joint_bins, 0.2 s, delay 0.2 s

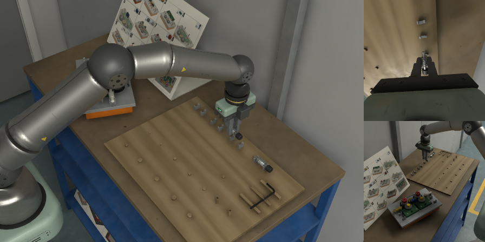R joints 23 47 12 70 -9 64 -97, 655 -175 65, 0 0 -100, 100 -6 0, 15. Torso joints 511. Base. Camera -40 -836 1040, 43 56 -71, 80 -61 0

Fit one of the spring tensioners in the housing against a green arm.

113 115 123 148 133 119 170 15 128 128 128 128
